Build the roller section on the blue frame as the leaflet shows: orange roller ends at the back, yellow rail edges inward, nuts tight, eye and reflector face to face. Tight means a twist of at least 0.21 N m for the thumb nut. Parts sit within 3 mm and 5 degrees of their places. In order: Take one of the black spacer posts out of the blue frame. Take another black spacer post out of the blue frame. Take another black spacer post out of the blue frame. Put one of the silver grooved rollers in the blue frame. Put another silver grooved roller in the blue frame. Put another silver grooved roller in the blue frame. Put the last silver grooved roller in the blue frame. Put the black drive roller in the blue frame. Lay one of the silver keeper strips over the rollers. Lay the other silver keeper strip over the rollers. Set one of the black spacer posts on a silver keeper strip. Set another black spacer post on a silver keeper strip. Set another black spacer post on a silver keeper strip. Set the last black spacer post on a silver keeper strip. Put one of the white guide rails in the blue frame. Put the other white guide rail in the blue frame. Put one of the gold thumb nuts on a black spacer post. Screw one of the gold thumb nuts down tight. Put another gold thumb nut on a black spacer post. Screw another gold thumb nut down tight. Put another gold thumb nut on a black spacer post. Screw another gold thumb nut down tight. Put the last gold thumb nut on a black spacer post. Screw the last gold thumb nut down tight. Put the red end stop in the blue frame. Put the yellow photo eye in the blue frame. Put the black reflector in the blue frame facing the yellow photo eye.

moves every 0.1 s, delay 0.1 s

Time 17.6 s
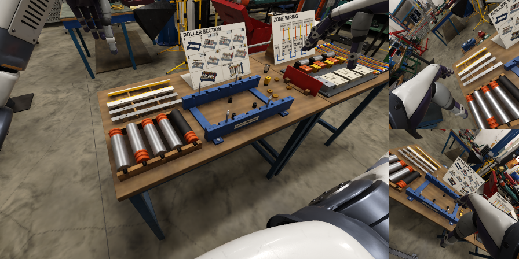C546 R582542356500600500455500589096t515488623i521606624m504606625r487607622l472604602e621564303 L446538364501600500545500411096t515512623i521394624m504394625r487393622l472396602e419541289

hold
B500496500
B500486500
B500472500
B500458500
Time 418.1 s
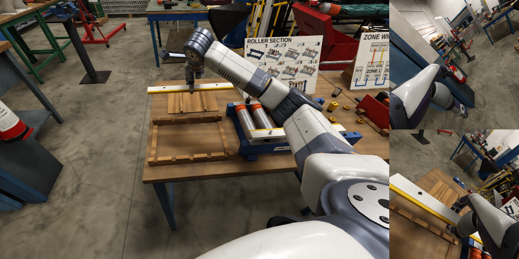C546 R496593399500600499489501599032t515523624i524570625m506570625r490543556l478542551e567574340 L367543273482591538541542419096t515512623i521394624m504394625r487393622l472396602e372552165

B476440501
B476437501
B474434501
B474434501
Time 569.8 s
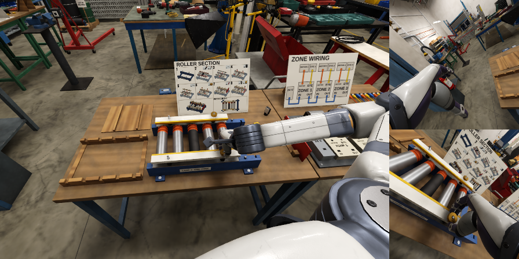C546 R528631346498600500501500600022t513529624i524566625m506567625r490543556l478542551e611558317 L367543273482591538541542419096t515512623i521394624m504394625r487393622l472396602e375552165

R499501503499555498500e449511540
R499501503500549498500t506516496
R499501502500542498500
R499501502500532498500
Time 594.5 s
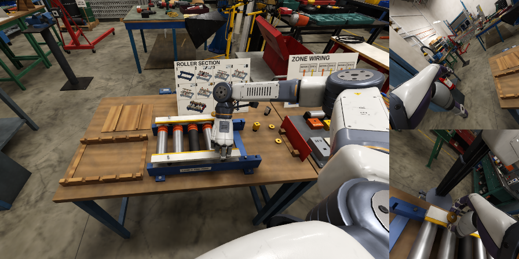C546 R528631347500600500491500400028t515527624i523570626m506569625r490540566l479539560e591557334 L367543273482591538541542419096t515512623i521394624m504394625r487393622l472396602e375553165

Rt500504500
Rt500506500
Rt500501500
Rt501515495i499491498m500492497r500500499l500500499
Rt503530487i499484495m500485494r500500497l500500497
Rt505540480i498478493m499480491l501500497
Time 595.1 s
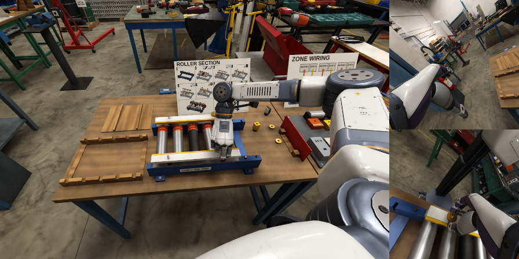C546 R528631347500600500491500400023t515531624i523570625m506568625r490540565l479539559e591557334 L367543273482591538541542419096t515512623i521394624m504394625r487393622l472396602e375553165

Rm499481492r500500497
R501499499t504532486i497483495m499485494r500500497l501501498
Rt504527489i497485496m500488496l500500498
Rt504529487i497484495m500487495r500500497l500500498
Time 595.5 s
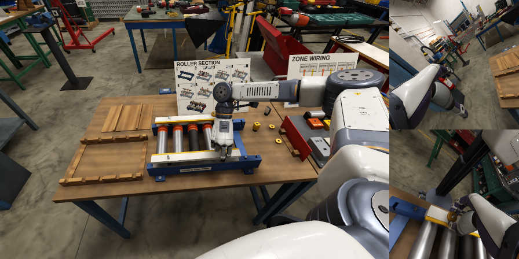C547 R528631347500600500491500400021t514532624i524569625m505567624r490540562l479540556e591557334 L367543273482591538541542419096t515512623i521394624m504394625r487393622l472396602e375553164

Rt505533485i498482495m500485494r500500497l500500498
Rt506537482i498480494m500483493l500501498
R500500499500501500500t506538480i497479493m500482492r500501497l500501498
R501499499500506500500l500501498
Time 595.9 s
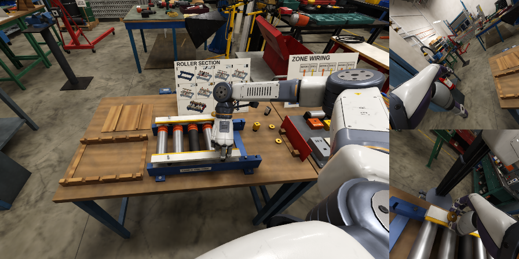C547 R528631347500600500491500400021t514532624i525568625m505567625r490540559l479540553e591557334 L367543273482591538541542419096t515512623i521394624m504394625r487393622l472396602e375553164

R501499499500512500500
R501499499500519500500
R501500499500523500500t507538481r500501499l500501499e516497489
R500500499501522500500 Le501498499
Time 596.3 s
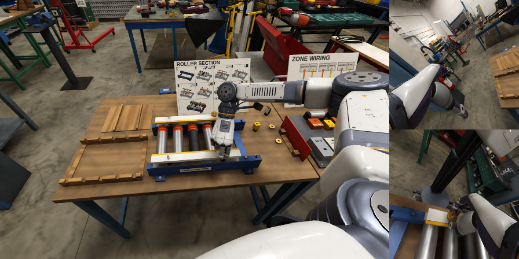C547 R528632347500600500473500404021t514532624i524569625m505567625r490541557l479541551e594557332 L367543273482591538541542419096t515512623i521394624m504394625r487393622l472396602e375553164

R500500499501517500500
hold
R500500499500503501500
hold
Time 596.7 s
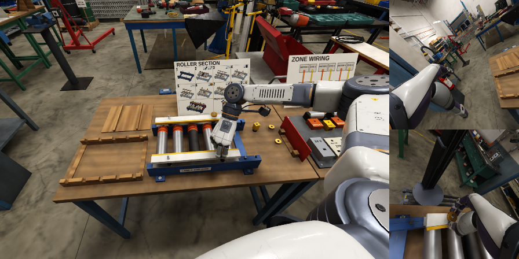C546 R528632347501600500455501411021t515532624i524568625m505566624r490542556l478542551e598558329 L367544273482591538541542419096t515512623i521394624m504394625r487393622l472396602e375553164

R500500499500501500500
hold
hold
hold
R500499499500506500500e503496498
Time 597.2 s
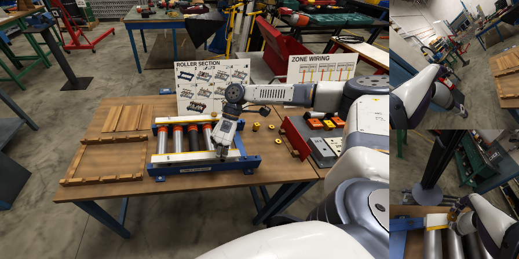C547 R528632347500600500454500411021t515532624i524568625m505566624r490542556l478542551e599558328 L367544273482591538541542419096t515512623i521394624m504394625r487393622l472396602e375553164

R500499498500512500500
R500499499500519500500
R500500499500523500500
R500500499500522501500
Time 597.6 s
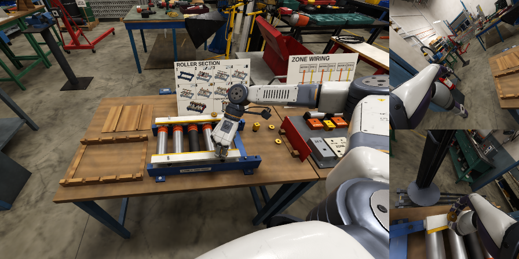C547 R529632347501600500442500418021t515532624i524568625m505566624r490542556l478542551e601557326 L367544273482591538541542419096t515512623i521394624m504394625r487393622l472396602e375553164

R500499498500517501500
R499500498500509500500
hold
hold
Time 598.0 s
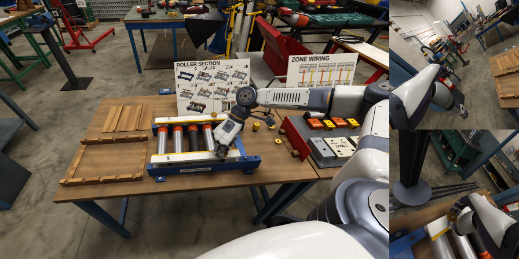C547 R529632347500600500425500434021t515532624i524568625m505566624r490542556l478542551e606557322 L367544273482591538541542419096t515512623i521394624m504394625r487393622l472396602e375553164

R499499499500506500500
R499499499500513500500
R498499499501520500500
R498499499501523501500
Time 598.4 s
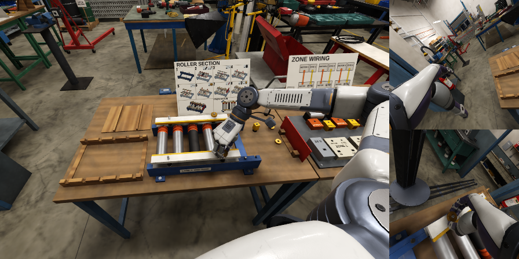C547 R529632347501600499420500440020t515532624i524568625m505566624r490542556l478542551e608557321 L367544273482591538541542419096t515512623i521394624m504394625r487393622l472396602e375553164

R498499499500522501500
R498499499500517500500i497478492m500484493r499501500
R497499499500509500500
hold
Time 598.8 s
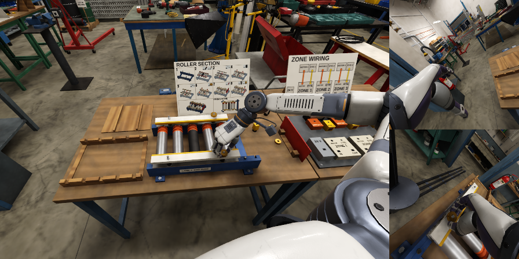C547 R529632347500600500406500465020t515531624i524568625m505566624r490542556l478542551e612556316 L367544273482591538541542419096t515512623i521394624m504394625r487393622l472396602e375553164

hold
R498499500501506500500
R498499500500513500500
R497499500500520500500
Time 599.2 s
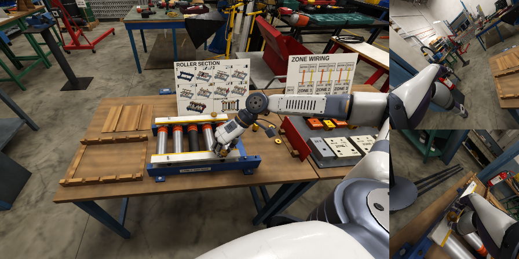C547 R529632347500600500405500467020t515531624i524568625m505566624r490543556l478542551e613556315 L367544273482591538541542419096t515512623i521394624m504394625r487393622l472396602e375553164

R497499500500524501500
R497498500501522501500
R497498500501517501500
hold
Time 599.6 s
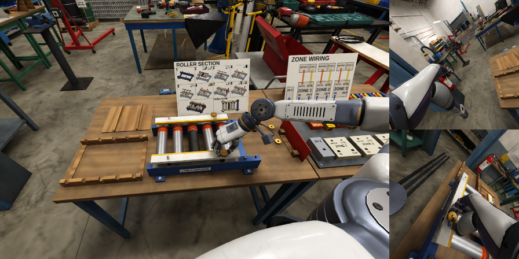C546 R529632347500600499400500497020t514531624i524568625m505566624r490543556l478542551e617556310 L367544273482591538541542419096t515512623i521394624m504394625r487393622l472396602e375553164

R497498501500504500500
hold
hold
Rt509539480m500485494
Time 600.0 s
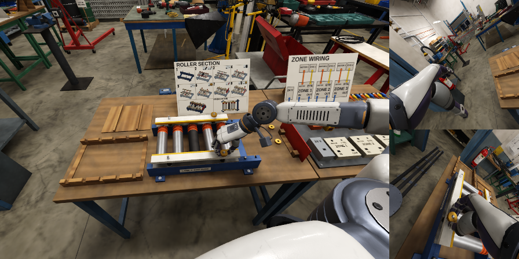C547 R529632347500600499400501505020t513531624i523568625m506566624r490543556l478542551e618556309 L367544273482591538541542419096t515512623i521394624m504394625r487393622l472396602e375553164

R497498501501504501500
R497499501501509501500
R497499500501516500500
R498499500500522500500
R497498500500523500500
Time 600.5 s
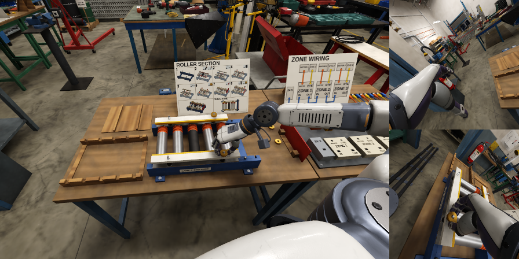C546 R529632347500600500401500513021t513531624i523568625m506566624r490543556l478542551e619556307 L367544273482591538541542419096t515512623i521394624m504394625r487393622l472396602e375553164

R497498501500520500500
R497498501501513501500
R497498502501507501500t512540480m500484493
hold
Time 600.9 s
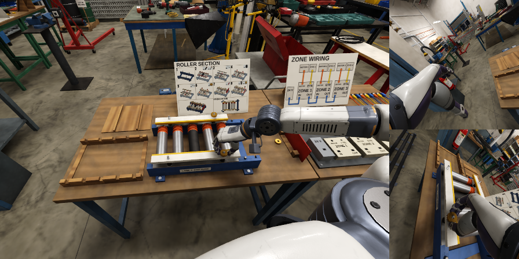C546 R529632346501600499408501539020t511531624i523567625m506566625r490543556l478542551e620555305 L367544273482591538541542419096t515512623i521394624m504394625r487393622l472396602e375553164

hold
hold
R497498501500505500500t514540480
R497499502500510500500
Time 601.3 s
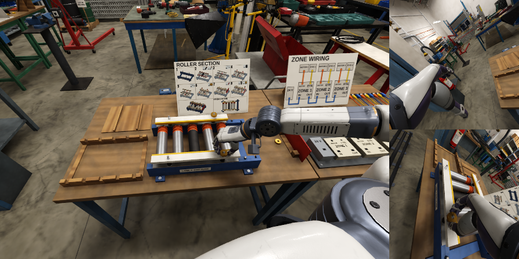C546 R529632346500600500409500542020t511531624i523567625m507566624r490543556l478542551e620555305 L367544273482591538541542419096t515512623i521394624m504394625r487393622l472396602e375553164

R497499502501513500500
R497498502501513500500
hold
R497498502500504501500
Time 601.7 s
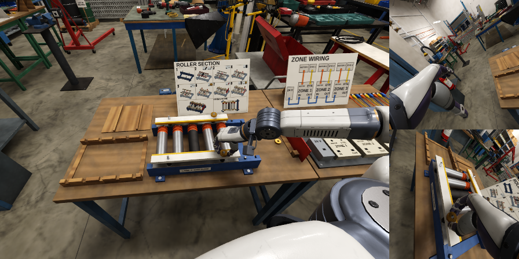C546 R529632347501600500416501555021t513530624i524567625m507565624r490543556l478542551e620555305 L367544273482591538541542419096t515512623i521394624m504394625r487393622l472396602e375553164

hold
Rt513541479m498485494
hold
hold
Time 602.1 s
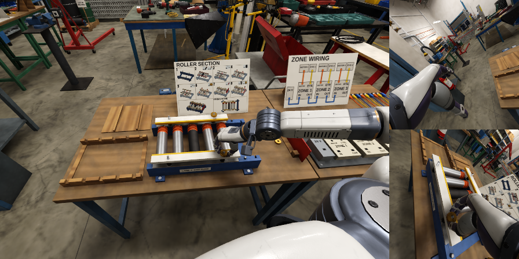C546 R529632347500600499418500557021t513530624i524567625m507565624r490543556l478542551e620555304 L367544273482591538541542419096t515512623i521394624m504394625r487393622l472396602e375553164

hold
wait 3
Rt508524491i498488496m500493497
Rt501502500i500499500m500499500
Rt500498500i500502500m500502500
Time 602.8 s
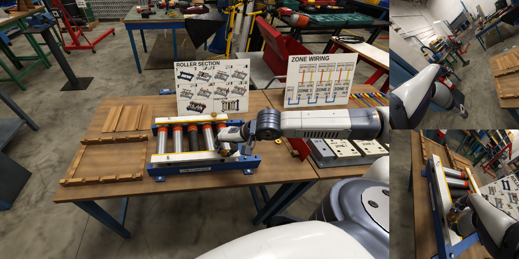C546 R529632347500600499418500557020t514530624i524567625m505564624r490543556l478542551e620555304 L367544273482591538541542419096t515512623i521394624m504394625r487393622l472396602e375553164

R497499501t500497500i500504500m500504500
R498499501501500500500t501491499i500510500m500510500r500499502l500499501
Rt502492499i500507501m501508501l500498504
Rt503493499i500502500m501505501r500498506l501497504
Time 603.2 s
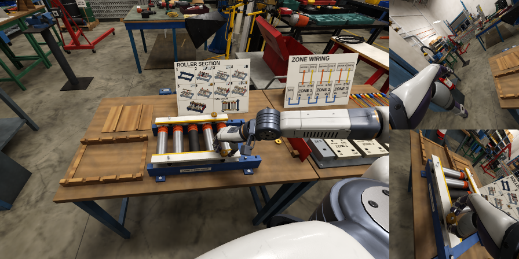C546 R528632347500600500418500558031t513523625i524571625m505568624r490542556l478542551e620555304 L367544273482591538541542419096t515512623i521394624m504394625r487393622l472396602e375553164

R500500500t501499500i500498500r500499504l501498505
R500501500500503500500i500498500l500500503
R500501499500510500500t500502500r500500502l500500503
R500501499499519500500t500502500r500500502l500500503
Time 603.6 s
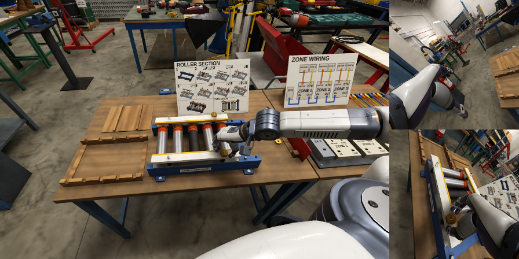C546 R528632347500600500420500560040t515519624i524573625m506573625r490541562l478539557e620556305 L367544273482591538541542419096t515512623i521394624m504394625r487393622l472396602e375553164

R500500499499527500500l500500502
R500499500500535499500r500500502l501500502
R499499500501542500500r500500502e484504524
R499499500501544500500
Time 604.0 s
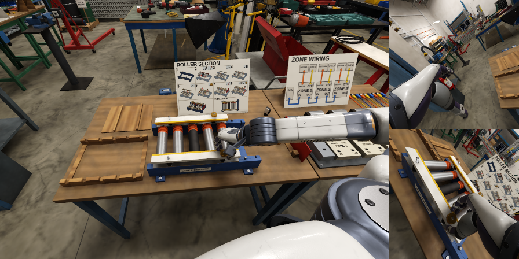C546 R528632347500600499449501586038t515520624i524573625m506573625r490541564l479539559e619556307 L367544273482591538541542419096t515512623i521394624m504394625r487393622l472396602e375553164

R499499501501540500500r500500501
R500500500500533500500e475505529
R500500500500525500500 Le499502501
R500499500500517499500e484501516
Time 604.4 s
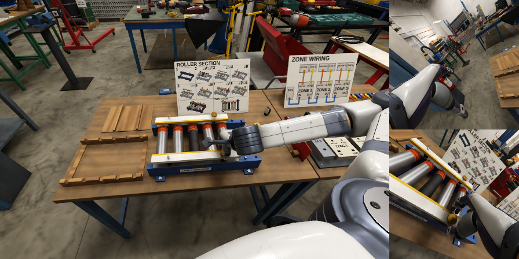C546 R528631347499600501498499600038t515520624i524573625m506573625r490541566l479539560e610558318 L367543273482591538541542419096t515512623i521394624m504394625r487393622l472396602e375552164

Le501497499
hold
hold
hold
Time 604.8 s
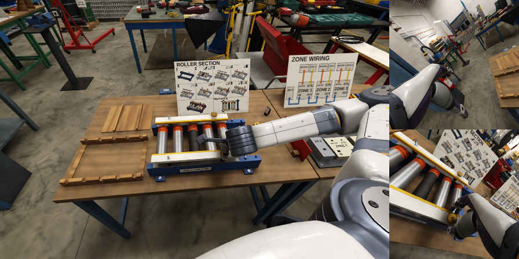C546 R528631347500600501509499600038t515520624i524573625m506573625r490541566l479539560e606560322 L367544273482591538541542419096t515512623i521394624m504394625r487393622l472396602e375553164

hold
hold
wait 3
R500501500500502500500t500502500i500499500m500499500
R500501499500504500500t500506499i500497499m500497499l500500499
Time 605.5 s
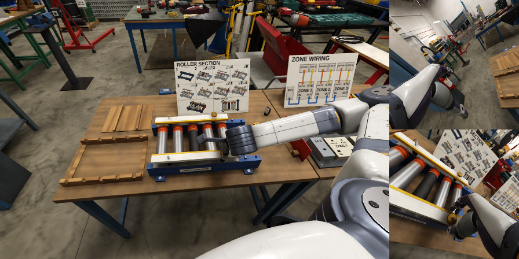C546 R528631347500600500509500600038t515520624i524573625m506573625r490541566l479539560e606559322 L367544273482591538541542419096t515512623i521394624m504394625r487393622l472396602e375553164

Rt500504500i500495500m500495500l500500499
Rt500503500l499500500
Rt500502501i500497501m500496501l500500501
Rt500503500i500495500m500495500
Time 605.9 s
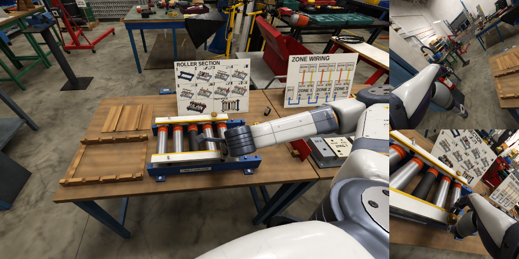C546 R528632347500600500512500599030t515524624i524569625m506569625r490541566l479539559e605560323 L367544273482591538541542419096t515512623i521394624m504394625r487393622l472396602e375553164

Rt500503500i500495500m500495500l501500500
Rt500499500i500494500m500494500
Rt500506499i500497499m500496499
Rt502523493i498490496m500490495r500500498l500500498
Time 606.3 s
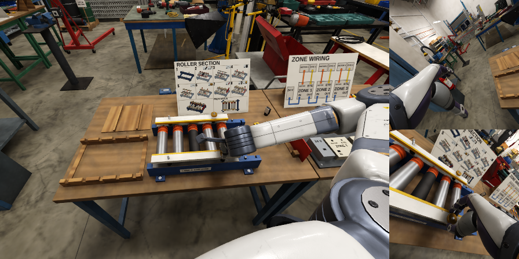C546 R528632347500600500512500599025t515525624i524565626m506565626r490541566l479539560e605560323 L367544273482591538541542419096t515512623i521394624m504394625r487393622l472396602e375553164

Rt504538485i497484494m499484492r500500497l500500497
Rt505541481i497481492m499481490
Ri497480493m499480491r500500497l501500497
Rt504536484i498481493m500481491r500500497
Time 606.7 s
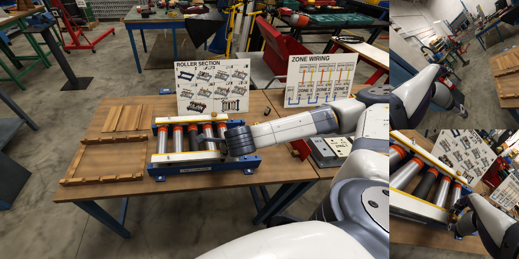C546 R528632346500600500512500599021t516528624i523564625m505565625r490541563l479539557e605560323 L367544273482591538541542419096t515512623i521394624m504394625r487393622l472396602e375553164

Rt502528489i498485495m500485493l501501498
Rt502532487i498484494m500483492r500501497l500500498
Rt502528490i497486496m500485494l500500498
Rr500501497l500500498
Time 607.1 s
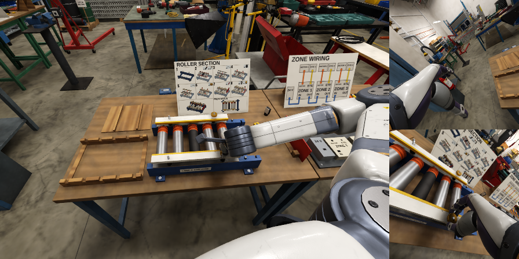C546 R528632346500600500512500599021t516528624i524563625m506565625r490541560l479540555e605560323 L367544273482591538541542419096t515512623i521394624m504394625r487393622l472396602e375553164

Rr500501497l500501498
hold
hold
Rt502529489r500501499l500501499
R500500500499503500500
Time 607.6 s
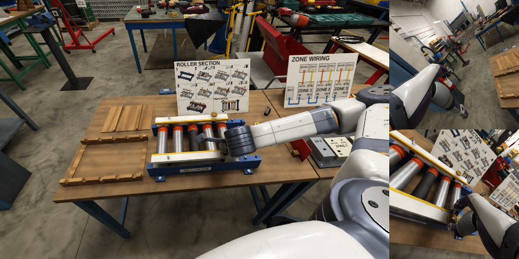C546 R528632347500600500512500599022t516527624i524563626m507565625r490542557l479540552e605560323 L367544273482591538541542419096t515512623i521394624m504394625r487393622l472396602e375553164

R500500500499509500500e492498508
R500500500500513500500
R500500499500515500500t503531488i497485494m499484493l500501500
R501500499500512500500t505535486i497484494m498482492
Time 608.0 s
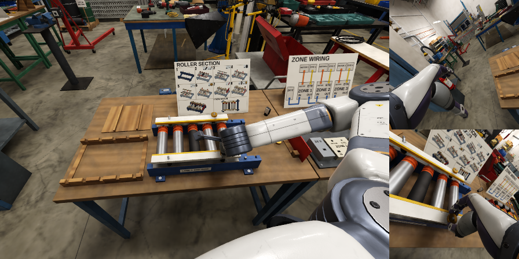C547 R528632346500600500524500597021t514527624i524563626m507565626r490543556l478541551e603560325 L367544273482591538541542419096t515512623i521394624m504394625r487393622l472396602e375553164

R501500499500507500500t506538483i497482492m498480490
Rt508539481i497481492m498478489
hold
Rt509539482
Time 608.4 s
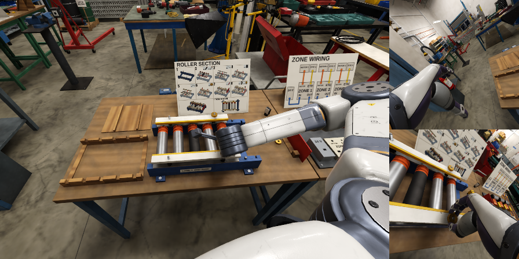C547 R528632346499600500533500594020t512529624i525563625m504564625r490543556l478542551e600561327 L367544273482591538541542419096t515512623i521394624m504394625r487393622l472396602e375553164

hold
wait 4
R502500500500506500500t509538482i495480492
R502500500500512500500
R501500500500516500500
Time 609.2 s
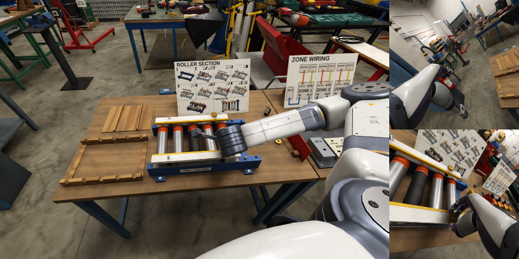C547 R528632346499600500533500594019t513529624i526563625m503564625r490543556l478542551e600561328 L367544273482591538541542419096t515512623i521394624m504394625r487393622l472396602e375553164

R501500500499515499500
R501500500499509499500t511538482i495479491
R501500500500504500500
hold
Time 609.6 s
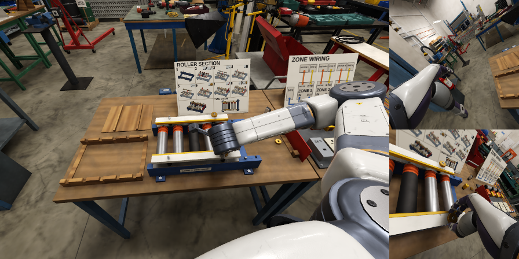C547 R528632346500600500550500587019t511529623i525563625m502564625r490543556l478542551e595563331 L367544273482591538541542419096t515512623i521394624m504394625r487393622l472396602e376553164

R501500499500501500500
hold
Rt512539481
hold
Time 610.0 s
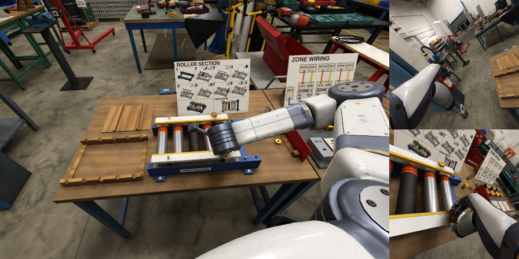C547 R528632346500600500551500586019t512529624i524563625m502563625r490543556l478542551e595563331 L367544273482591538541542419096t515512623i521394624m504394625r487393622l472396602e375553164

hold
hold
hold
hold
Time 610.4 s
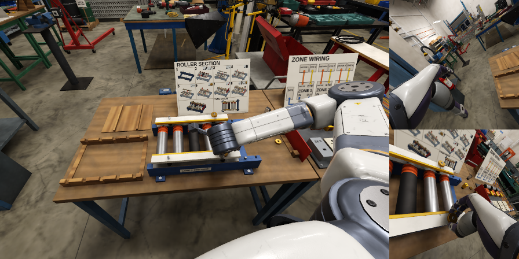C547 R528632346500600500551500586019t512529624i524563625m502563625r490543556l478542551e595563331 L367544273482591538541542419096t515512623i521394624m504394625r487393622l472396602e375553164

R501500500500506500500t512539481i496477490
R501500500500512500500e490500507
R501500500500516500500 Le500501501
R501500501499515500500
